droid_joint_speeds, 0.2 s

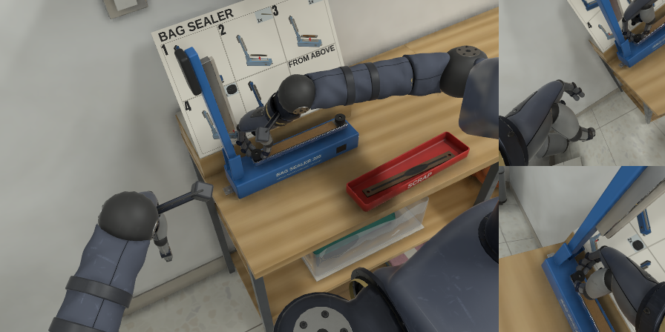R joints 86 11 -87 86 59 -65 47, 578 95 90, 0 0 -100, 84 55 0, 20, tips 14 32 124, 24 66 125, 6 66 125, -10 40 60, -21 40 54. L joints 91 96 -72 136 79 -75 42, 398 357 184, 0 0 -100, -100 0 0, 70, tips 15 -5 124, 24 -89 125, 7 -89 125, -10 -40 66, -21 -39 60. Torso joints 579. Base. Camera -74 310 810, 64 -19 -74, -41 -90 -12

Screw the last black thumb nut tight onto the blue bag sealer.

[0.01, -0.50, -0.02, -0.14, -0.67, -1.33, 2.14, 0.95, 0.001, 0.008, -0.001, 0.001, -0.007, 0.000, 0.000, -0.005, 0.000, 0.002, 0.004, -0.012, -0.001, 0.006, -0.009, 0.00, 0.00, 0.00, 0.00, 0.00, 0.00, 0.00, 0.27, 0.000, 0.000, 0.000, 0.000, 0.000, 0.000, 0.000, 0.000, 0.000, 0.000, 0.000, 0.000, 0.000, 0.000, 0.000, -0.001, 0.000, 0.000, 0.00]
